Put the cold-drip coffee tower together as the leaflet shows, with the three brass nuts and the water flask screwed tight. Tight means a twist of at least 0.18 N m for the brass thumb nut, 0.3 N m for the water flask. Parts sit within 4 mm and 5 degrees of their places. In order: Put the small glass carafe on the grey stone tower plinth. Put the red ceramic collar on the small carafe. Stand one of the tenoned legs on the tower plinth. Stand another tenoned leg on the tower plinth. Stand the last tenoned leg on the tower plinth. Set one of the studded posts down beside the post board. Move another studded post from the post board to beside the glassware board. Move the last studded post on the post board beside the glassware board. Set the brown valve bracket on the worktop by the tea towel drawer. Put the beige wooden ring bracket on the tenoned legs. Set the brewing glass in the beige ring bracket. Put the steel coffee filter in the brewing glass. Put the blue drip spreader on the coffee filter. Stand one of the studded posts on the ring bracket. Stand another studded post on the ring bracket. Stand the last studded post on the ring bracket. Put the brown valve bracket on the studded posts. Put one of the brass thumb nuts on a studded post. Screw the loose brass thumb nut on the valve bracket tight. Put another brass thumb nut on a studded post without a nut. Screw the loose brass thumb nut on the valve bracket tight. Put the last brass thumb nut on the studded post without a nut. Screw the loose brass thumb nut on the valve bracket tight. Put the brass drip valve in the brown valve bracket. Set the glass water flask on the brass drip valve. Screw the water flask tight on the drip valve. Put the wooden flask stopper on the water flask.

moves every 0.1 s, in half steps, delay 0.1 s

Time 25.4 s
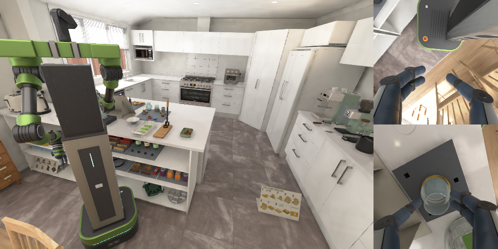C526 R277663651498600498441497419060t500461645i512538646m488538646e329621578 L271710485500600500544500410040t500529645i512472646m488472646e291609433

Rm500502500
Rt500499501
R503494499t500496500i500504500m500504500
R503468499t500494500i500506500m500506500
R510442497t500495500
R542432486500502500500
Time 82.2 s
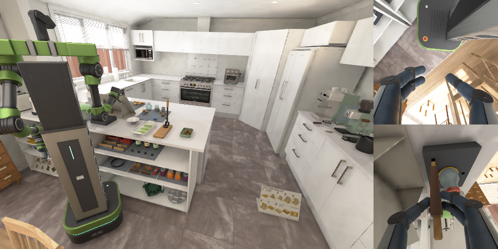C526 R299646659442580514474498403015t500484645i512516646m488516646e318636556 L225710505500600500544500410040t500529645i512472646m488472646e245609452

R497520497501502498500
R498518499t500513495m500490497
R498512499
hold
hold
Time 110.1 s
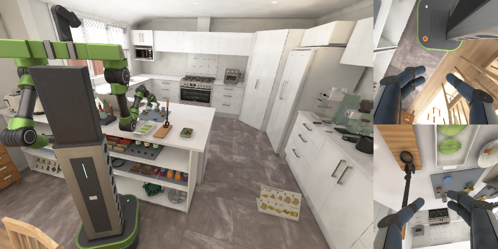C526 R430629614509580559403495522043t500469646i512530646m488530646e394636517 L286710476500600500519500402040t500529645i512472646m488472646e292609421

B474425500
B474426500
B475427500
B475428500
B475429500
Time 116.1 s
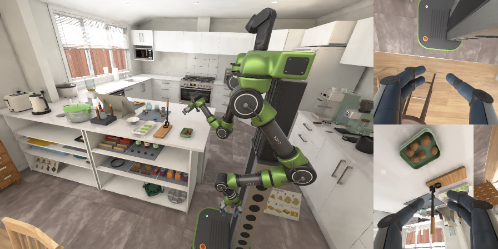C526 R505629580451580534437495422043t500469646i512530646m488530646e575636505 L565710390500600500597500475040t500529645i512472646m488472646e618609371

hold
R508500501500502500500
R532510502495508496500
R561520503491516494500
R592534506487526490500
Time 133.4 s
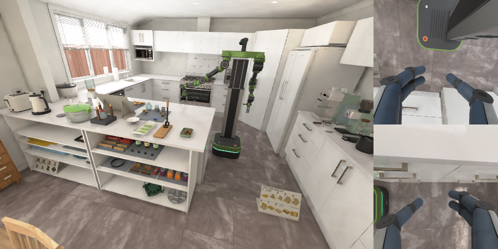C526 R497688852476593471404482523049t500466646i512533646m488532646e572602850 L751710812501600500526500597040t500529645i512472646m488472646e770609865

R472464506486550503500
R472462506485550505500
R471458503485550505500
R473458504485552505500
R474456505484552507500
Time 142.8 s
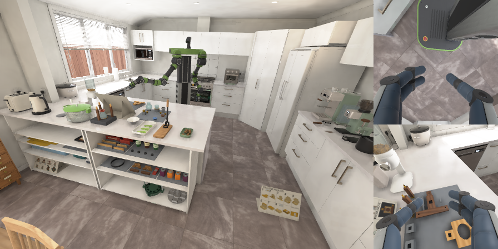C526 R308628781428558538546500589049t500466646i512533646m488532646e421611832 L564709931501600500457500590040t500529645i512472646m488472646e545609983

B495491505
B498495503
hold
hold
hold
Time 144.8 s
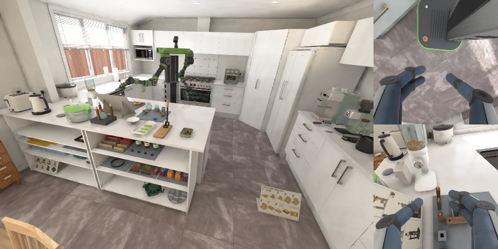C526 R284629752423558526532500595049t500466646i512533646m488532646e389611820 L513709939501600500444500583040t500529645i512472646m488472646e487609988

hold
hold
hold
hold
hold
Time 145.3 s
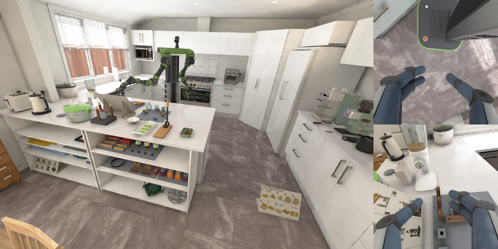C526 R286628752422557526532500595049t500466646i512533646m488532646e388610819 L515710940500600500444500583040t500529645i512472646m488472646e488609989

hold
hold
hold
hold
hold
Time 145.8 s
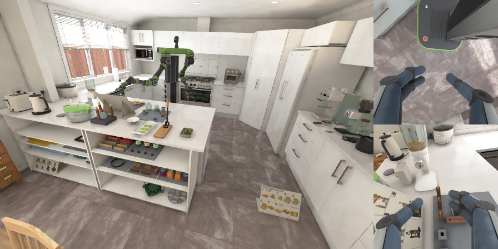C526 R285628752422558526532500595049t500466646i512533646m488532646e388611819 L514710940500600500444500583040t500529645i512472646m488472646e487609988

hold
R501502503 L502502501
R504512501e500514500 L502514501e500514500
R504528501e500530500 L504532501e500532500
R504548501e500546500 L503552503e502548501
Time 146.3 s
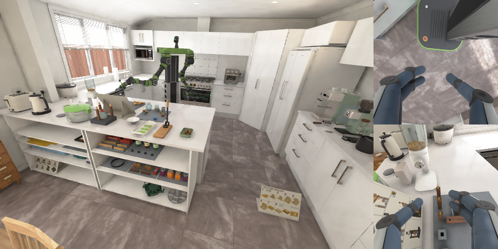C526 R285629752423558526532500595049t500466646i512533646m488532646e388611819 L514710940500600500444500583040t500529645i512472646m488472646e488609988

R502562501e500554500 L501564503e504558500
R500566500e500558500 L501568503e504560500
R501562503e500558500 L502564501e503560499
R501556503e500558500 L502560501e500558500
R501546503e498556499 L502548501e499554504
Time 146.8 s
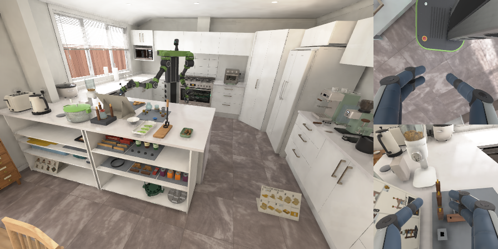C526 R285640752423558526532500595049t500466646i512533646m488532646e389621819 L514721940500600500444500583040t500529645i512472646m488472646e488620988

R502530501e499544497 L501532503e498542506
R502514501 L501516503
hold
hold
hold
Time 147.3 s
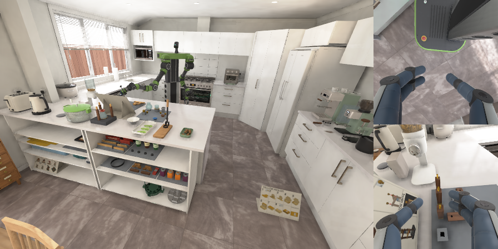C526 R285646752422558526532500595049t500466646i512533646m488532646e388629819 L514727940500600500444500583040t500529645i512472646m488472646e488627989

hold
hold
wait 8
R497514512
R494530521500498500500
R493548523
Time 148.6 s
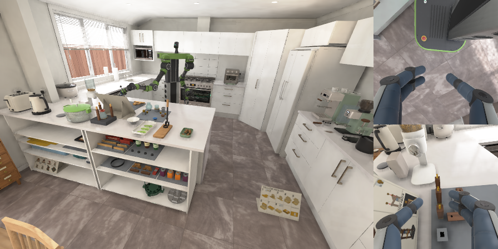C526 R285647752422558526532500595049t500466646i512533646m488532646e388629819 L514728940500600500444500583040t500529645i512472646m488472646e488627989

R494556515
R497562507
R501566503
R502564501
R502558501
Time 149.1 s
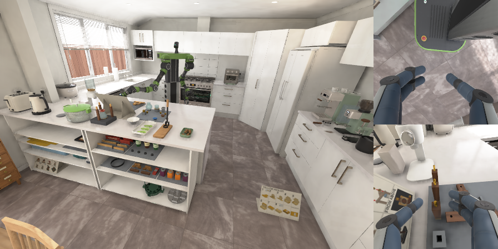C526 R284659754422558526531500595049t500466646i512533646m488532646e389631822 L514728940500600500444500583040t500529645i512472646m488472646e488627989

R502550501
R502540501
R502526501
hold
hold
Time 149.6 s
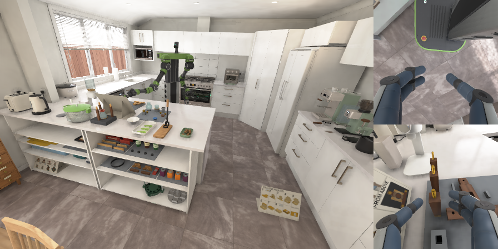C526 R284668754422558526531500595049t500466646i512533646m488532646e389631822 L514728940500600500444500583040t500529645i512472646m488472646e488627989

Rt500504500i500496500m500496500
Rt500505500i500495500m500495500
Rt500505500
Rt500505500i500495500m500495500
Rt500506500i500495500m500495500
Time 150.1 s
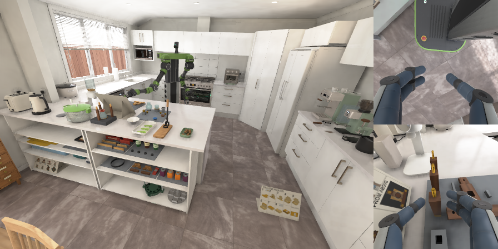C526 R284668754422558525531500595040t500471646i512529646m488528646e389631822 L514728940500600500444500583040t500529645i512472646m488472646e488627989

Rt500506500i500495500m500495500
Rt500506500i500495500m500495500
Rt500506500i500496500m500496500
Rt500506500i500496500m500496500
Rt500506500i500496500m500496500
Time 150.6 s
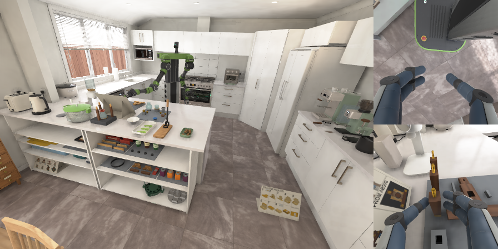C526 R284668754422558525531500595024t500480646i512521646m488521646e389631822 L514728940500600500444500583040t500529645i512472646m488472646e488627989

Rt500506500i500496500m500496500
Rt500506500i500496500m500496500
Rt500506498i500496499m500497499
Rt500517491i500487495m500487495
Rt500526485i500478491m500479491
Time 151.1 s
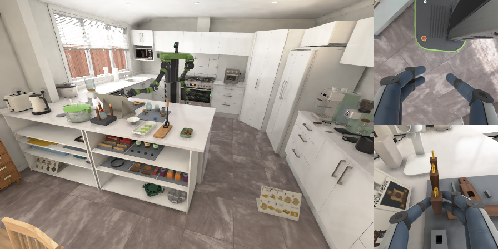C526 R284668754422558525531500595016t500486646i512519647m488518647e389631822 L514728940500600500444500583040t500529645i512472646m488472646e488627989

Rt500528483i500476489m500475489
R501494503i500475489
R501480503
R501462503
R502448501t500526485
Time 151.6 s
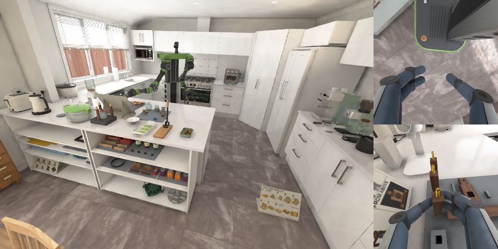C526 R284667754422558525531500595013t500488644i512519646m488518646e389631822 L514728940500600500444500583040t500529645i512472646m488472646e488627989

R504446501
R504458501
hold
R502488501
hold
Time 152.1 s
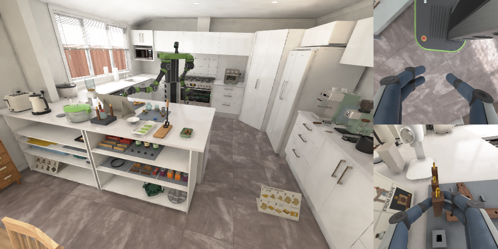C526 R284659754422558525531500595013t500488644i512519646m488518646e389631822 L514728940500600500444500583040t500529645i512472646m488472646e488627989

hold
hold
R519478495502492501500
R539458488502484501500m500474488
R571448479502472501500
R597448472503464499500
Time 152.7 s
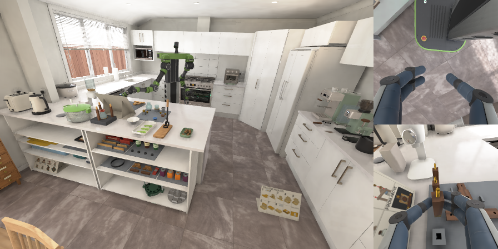C526 R286657753422557523528500596013t500488644i512519646m488518646e390632823 L514728940500600500444500583040t500529645i512472646m488472646e488627989

R617460465503458499500
R626468464503456499500
R629482461503456499500
R631492462501458498500
R631504462501458498500
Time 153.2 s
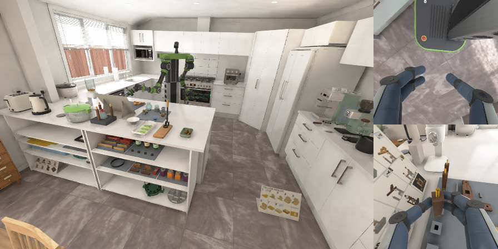C526 R306649746418558503502498600013t500488644i512519646m488518646e401641829 L514728940500600500444500583040t500529645i512472646m488472646e488627989

R632514464500460500500
R632524466502460501500t500525486i500474488
R629532467502462501500
R619544472503464499500
R602554476501466498500
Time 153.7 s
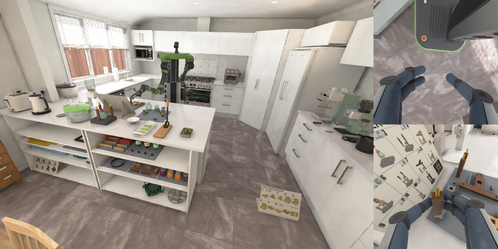C526 R332652738420558481475497597013t500488644i512518646m488518646e412647837 L514728940500600500444500583040t500529645i512472646m488472646e488627989

R576556483500472500500
R549550489500478500500
R526538493500486500500
R514528497500490500500
R507516498500494500500
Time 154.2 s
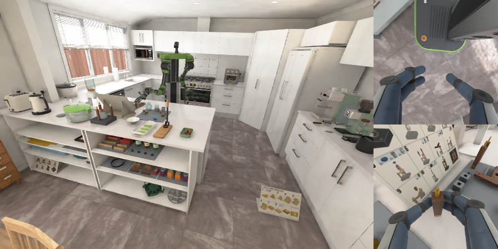C526 R346662734425558468458496591013t500488644i512518646m488518646e417650843 L515728940500600500444500583040t500529645i512472646m488472646e488627989

R504510500
R504502501500498500500
R504500501
hold
R502498501
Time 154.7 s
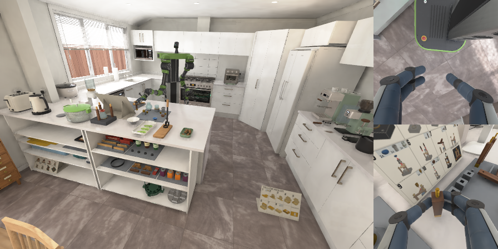C526 R347665733426558466456496590013t500488644i512518646m488518646e417650844 L515728940500600500444500583040t500529645i512472646m488472646e488627989

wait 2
R502512501502500501500
R503524499503500503500
R503530499
R502528501t500519491i500480492m500480492
Rt500507498i500493498m500493498
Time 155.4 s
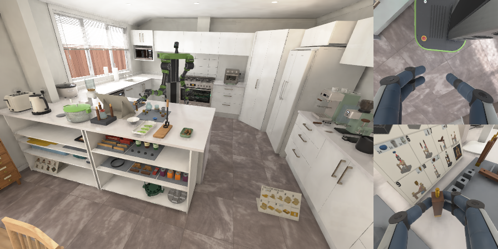C526 R347668733426558466456495590013t500488644i512518646m488518646e418650844 L515728940500600500444500583040t500529645i512472646m488472646e488627989

Rt500499500i500501500m500501500
Rt500498500i500502500m500502500
Rt500498499i500503500m500503500
Rt500497500i500504500m500504500
Rt500485500i500512500m500511500
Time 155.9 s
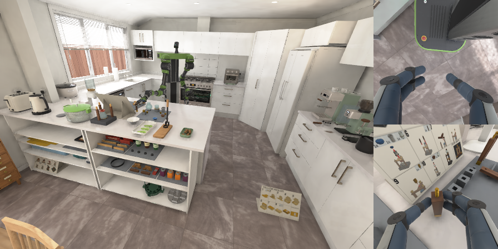C526 R347670733425558467456495589019t500484645i512521647m488520647e418651844 L515728940500600500444500583040t500529645i512472646m488472646e488627989

Rt500486501i500510500m500509500
Ri500505500m500505500
Rt500496500
R502494501t500498500
R504470501
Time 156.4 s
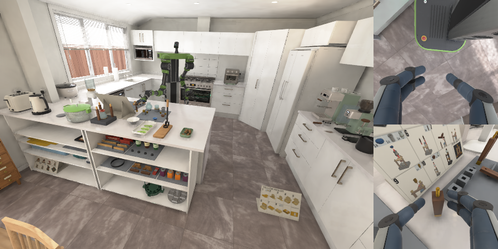C526 R347670733425558467456494589043t500470645i512531647m488530647e418651844 L515728940500600500444500583040t500529645i512472646m488472646e488627989

R504440500t500496500i500503500m500504500
R504410500
R497396501500504500500m500503500
R466406510498516499500i500501500
R428424523498528499500
